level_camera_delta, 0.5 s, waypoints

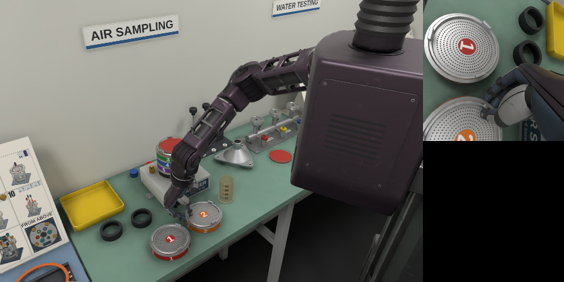R -68 681 660, 43 90 5, -89 43 -11, 7, tips 13 27 105, 20 46 105, 6 47 105, -8 33 51, -17 33 46. Base. Camera 1487, 1 54 84, 100 -1 0

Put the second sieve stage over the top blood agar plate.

R500439500500500500493t501512496i499496499m500494497r500500497l500500498
